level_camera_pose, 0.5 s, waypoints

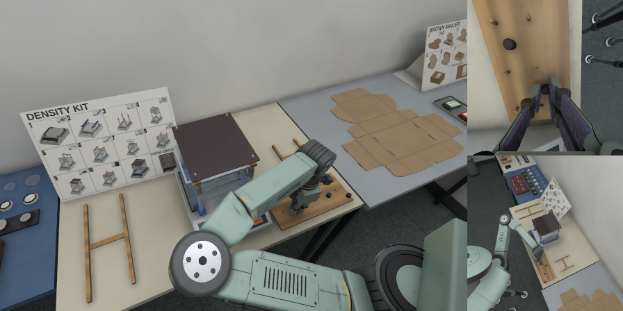R 206 690 376, 0 100 0, 28 0 -96, 12. Base. Camera 1542, 1 76 65, 100 -1 0
R551673344500600500528500404012 B500500500

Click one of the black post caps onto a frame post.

R541625348500600500528500404000
